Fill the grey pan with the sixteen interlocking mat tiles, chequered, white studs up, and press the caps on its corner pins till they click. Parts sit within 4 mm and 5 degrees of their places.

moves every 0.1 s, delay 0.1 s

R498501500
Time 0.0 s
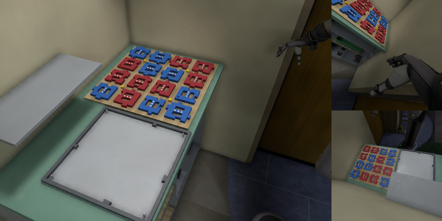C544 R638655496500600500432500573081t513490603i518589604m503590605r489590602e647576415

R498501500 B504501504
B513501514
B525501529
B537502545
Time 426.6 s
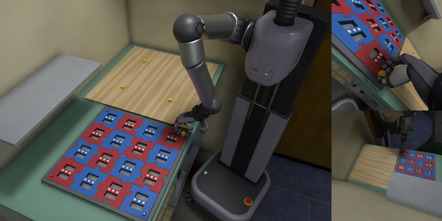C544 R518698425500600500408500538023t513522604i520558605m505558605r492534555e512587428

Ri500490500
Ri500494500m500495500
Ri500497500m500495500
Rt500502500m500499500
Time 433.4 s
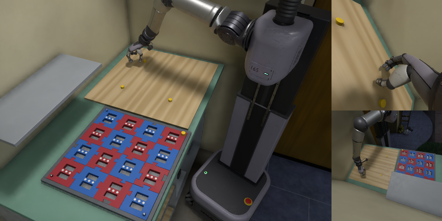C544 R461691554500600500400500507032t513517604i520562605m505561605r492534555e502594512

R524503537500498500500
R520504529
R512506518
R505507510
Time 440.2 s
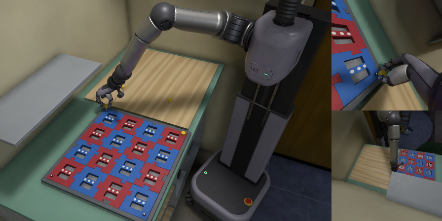C544 R432694461500600500400500505011t513526605i520550606m505550605r492536548e494591458

R497507499
hold
hold
hold
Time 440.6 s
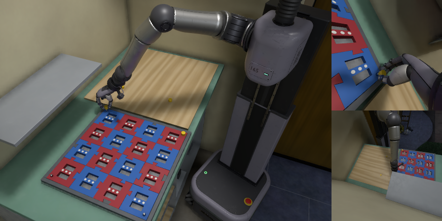C544 R432695461500600500400500505011t513526605i520550606m505550605r492536548e494592458

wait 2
R499503498499500504500
R500503497498500508500
R501504497497500511500
R501504497497500512500
R500505499498499510500
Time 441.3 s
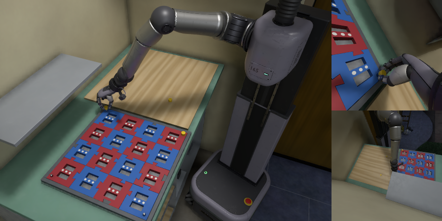C544 R432695461492600498400492505011t513526605i520550606m505550605r492536548e495593453

R499505499498499507500
R499505500499500504500
hold
hold
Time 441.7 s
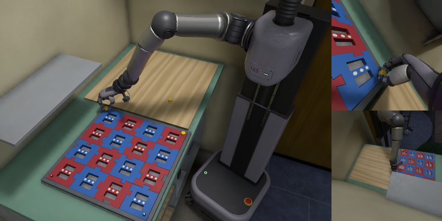C544 R432696460483599496401484505011t513526605i520550606m505550605r492536548e495595451

R498503499
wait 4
R498503499
hold
hold
R497504500498500497500
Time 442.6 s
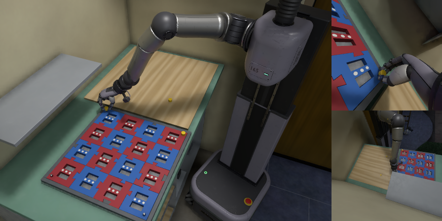C544 R432696460483598496402483506011t513526605i520550606m505550605r492536548e495595451

R497504501497500494500
R496504501496500493500
R496504501497499493500
R496505500498499495500
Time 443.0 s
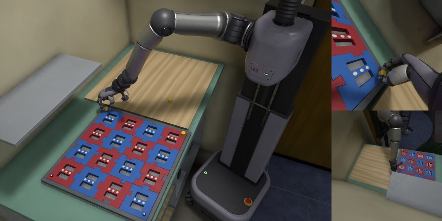C544 R432696461489599493401489506011t513526605i520550606m505550605r492536548e494594456

R497506500
R497507499499500498500
R497509499
Rt501508498m500499500
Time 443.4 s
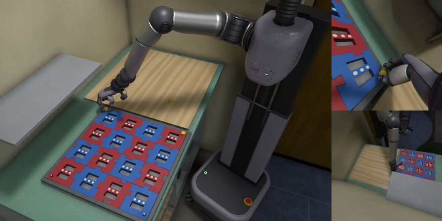C544 R432697461492599492400492506011t513526605i520550606m505550605r492536548e493594459

hold
hold
hold
Rt501504499i500498499m500499500
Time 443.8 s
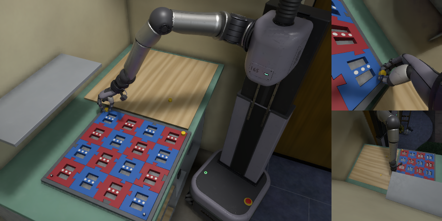C544 R432698461492599491400493506011t513526605i520550606m505550605r492536548e493595459

Rt500499500i500499500m500499500
Rt500499500i500502500m500502500
Rt500498500i500503500m500503500
Rt500497500i500504500m500505500
Rt500493500i500510500m500508500r500499502
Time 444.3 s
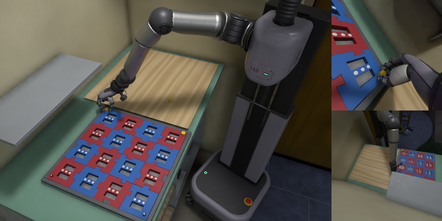C544 R432698461492599491400493506016t512524605i520552606m505552605r492536548e493595459

R498503500t500492500i500510500m500509500r500499504
Rt500496500r500499505
Ri500502500r500499504
Rr500499503
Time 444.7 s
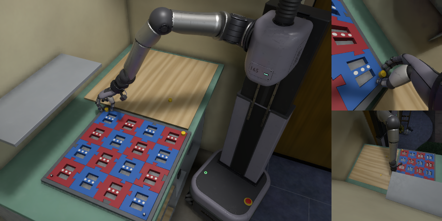C544 R432698461492599491400493506032t512517605i520562606m505561605r492534553e493595459

Rr500500502
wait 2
R498501499
R498499499
R498496499
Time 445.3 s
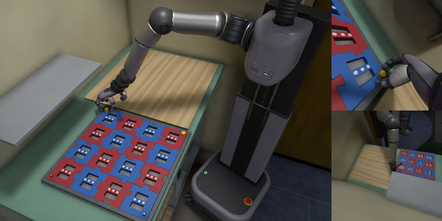C544 R432698461492599491400493506032t512517605i520561606m505562605r492534555e493595459

R499494499500500502500
R500493500501500506500
R501494501501500511500
R501496500502500514500
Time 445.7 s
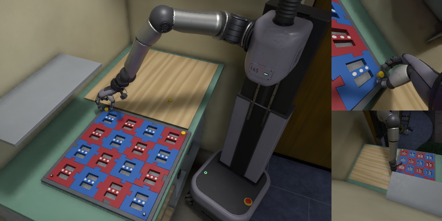C544 R432695461488599492401489506032t512517605i520561606m505562605r492534555e494593456

R501498501502500514500
R500499500501500512500
R499500501501500509500e509499478
Re507497483
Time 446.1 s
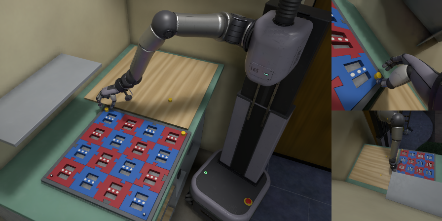C544 R432693461474596493404474506032t512517605i520561606m505562605r492534555e496595449

hold
hold
R498503499
hold
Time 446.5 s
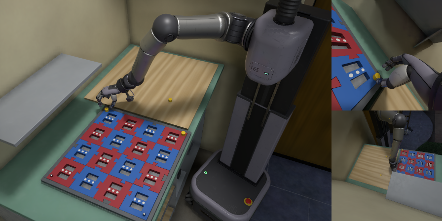C544 R432693461470595494405471506032t512517605i520561606m505562605r492534555e496596448

hold
Rt513506500i501510500m500504501r500500501
Rt534521494i501525497m500515502r500499513
Rt543538481i502543487m499544497r497521540
Rt530550468i502546477m498557484r494564539
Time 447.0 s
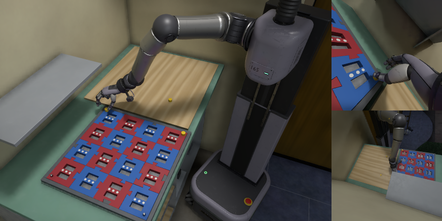C544 R432693461471595494405471506037t546536599i521588603m505582608r491534574e496596448

Rt501552462i501532480m498541483r494582513
Rm499519487r497562488
Rt491514490i499503497m500508492
Rt498499501i497491508m500499501r500508493
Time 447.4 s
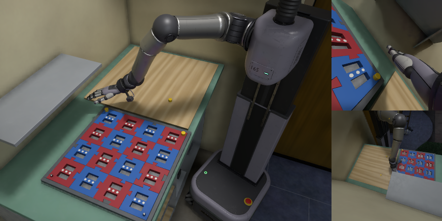C544 R432693461471595494405471506024t550585563i522619583m504624590r486616587e496596448

Rt497488509i492467521m499468515r500485510
Rt490477511i493441522m500427505r503441511
Rt480467506i497433510m501422474r506420483
Rt474465496i499456501m502450458r505440460
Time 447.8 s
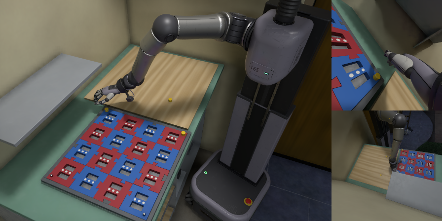C544 R432693461471595494405471506000t539564575i514562608m504553594r489557595e496596448

Ri500477496r503476461
Rt488485497i500494499
Rt495494499i500498499m500500496r500500493
Rt498498499i500499500
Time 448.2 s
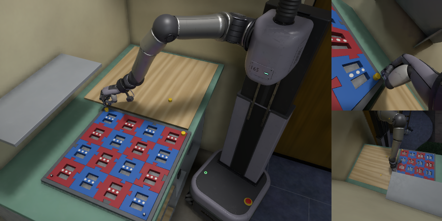C544 R432693461471595494405471506000t520539569i514542605m505536564r491533557e496596448

R499505499t498499498i500499500
R499507499i500499500
R499509499
R499510499
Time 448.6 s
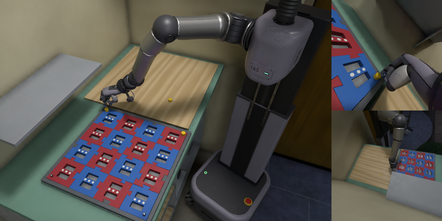C544 R433694461471595494405471506000t517537568i514541605m505537562r491534555e496597447

R498511500
R498510500
R498510500
R497509499
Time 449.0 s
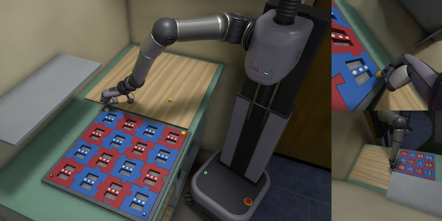C544 R433696461470595494405471506000t517537568i514540605m505537562r491534555e496599448

R497511499
R497512500
hold
hold
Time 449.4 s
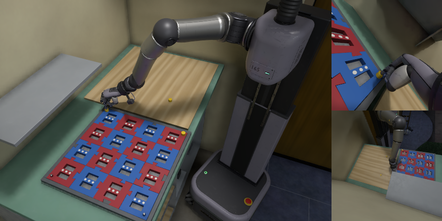C544 R432696461469595494405470506000t517537568i514540605m505537562r491534555e495600448

hold
R498508499
R499504499
R500503499
R501502499
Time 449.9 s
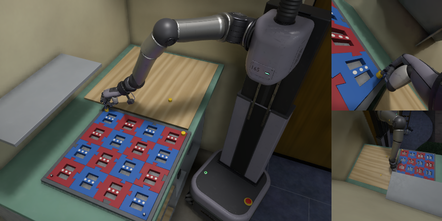C544 R432696461470595494405470506000t517537568i514540605m505537562r491534555e496599447

R501504499
R501506499
R499508499
R498510499
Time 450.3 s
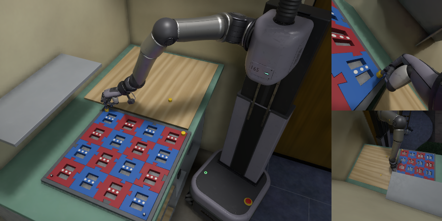C544 R433696461470595494405470506000t517537568i514542605m505537562r491534555e496599447

R498511500i500498499
R498511500i501497499
hold
R498512500i500498499
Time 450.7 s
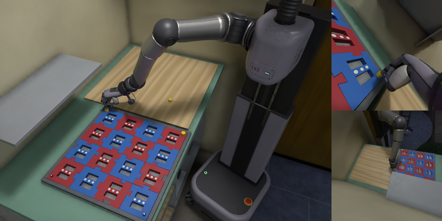C544 R433696461469595494405470506000t517537568i514542605m505537562r491534555e496600447

Ri500497499
Ri501494498
hold
Ri501496499
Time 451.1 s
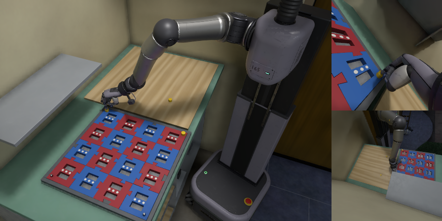C544 R433696461469595493405469506000t517537568i514541605m505537562r491534555e496600447

R499509500
R500506500
R499502500501500497500
R499498500501500496500
R498496499501500493500i500496499
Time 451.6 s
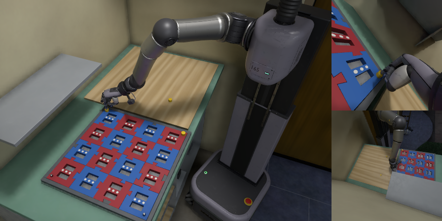C544 R433696461471595494405471506000t517537568i515541605m505537562r491534555e496599447

R496495499502500488500
R494497498503500484500i500501500
R493500498504500482500
R493502498504500482500i500503501
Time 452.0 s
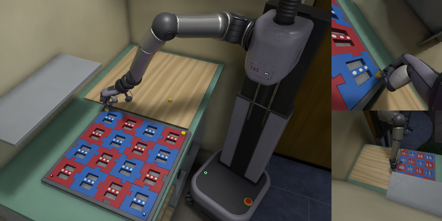C544 R433695461480598496402481505000t517537568i515538604m505537562r491534555e495595450

R494502499503500485500i500500501
R495502499502500489500
Ri499500500
hold
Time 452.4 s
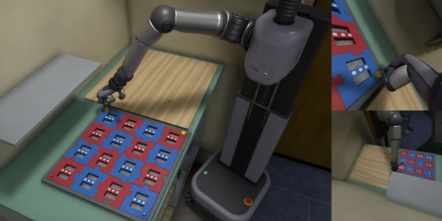C544 R432694461499600500400499505000t517537568i515539604m505537562r491534555e494591457

hold
Ri500501500
hold
hold
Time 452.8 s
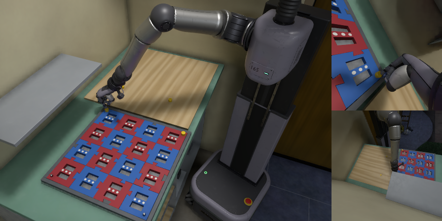C544 R432694461500600500400500505000t517537568i515540604m505537562r491534555e494591457

Rt500500506i499509502m500500503
Rt499493524i499522504m499504519
Rt496473536i501539503m499523537
Rt496458528i504539499m501543536
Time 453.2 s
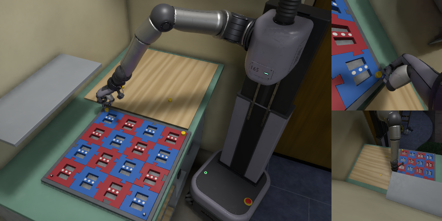C544 R432694461500600500400500505000t517535584i514551607m503538575r491534555e494591457

Rt497460512m503542522
Rt499477500i502514497m500531506
Rt500490498i503511497m500516500
Rt500497499
